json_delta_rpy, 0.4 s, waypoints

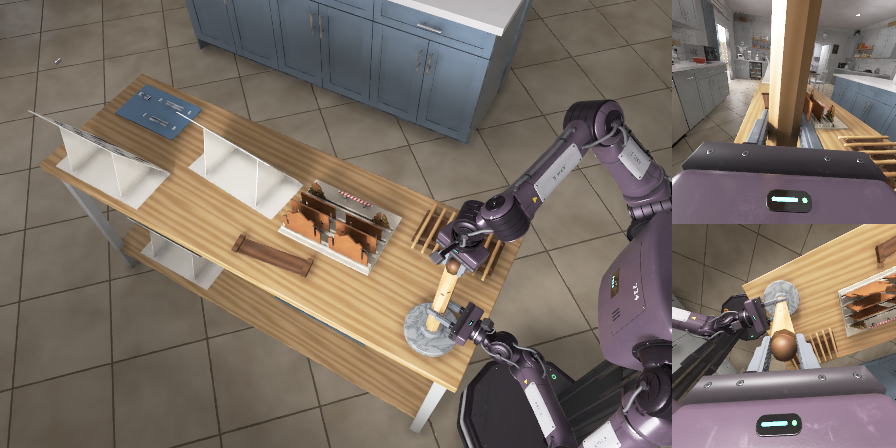R 494 -6 1295, 2 -2 -100, 84 -54 3, 34. L 501 -12 1042, 93 -36 1, -36 -93 0, 38. Base. Camera 599 615 2375, 16 -52 -84, -96 -26 -2

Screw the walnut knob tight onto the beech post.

{"right": {"position": {"x": 1.3, "y": -1.1, "z": 0.5}, "rotation": {"roll": 0.7, "pitch": -0.4, "yaw": -19.2}, "grip": 0.22}, "left": {"position": {"x": -0.2, "y": 0.8, "z": -5.7}, "rotation": {"roll": 0.6, "pitch": 0.6, "yaw": 0.2}, "grip": 0.25}}
